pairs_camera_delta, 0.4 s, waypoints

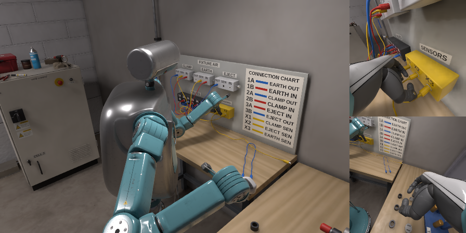R 188 257 767, -15 68 72, 88 -25 41, 9, tips 18 30 106, 18 65 108, 6 43 74. L 278 -20 1585, 48 64 60, 52 34 -78, 12, tips 17 -27 107, 17 -64 108, 6 -44 74. Base. Camera 790, -6 -91 -41

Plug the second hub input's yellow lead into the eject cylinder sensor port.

R: position x=+0 y=+0 z=+0 grip=+1 thumb thumb_x=+0 thumb_y=+0 thumb_z=+0 index index_x=-1 index_y=+1 index_z=+0 middle middle_x=+0 middle_y=+0 middle_z=+0 | L: position x=+31 y=+75 z=-128 rotation rx=+0.6 ry=+21.6 rz=+10.8 grip=-2 thumb thumb_x=+1 thumb_y=-2 thumb_z=+0 index index_x=-1 index_y=+0 index_z=+0 middle middle_x=+0 middle_y=+0 middle_z=+0 | base forward=+0 left=+0 turn_left=+0.0
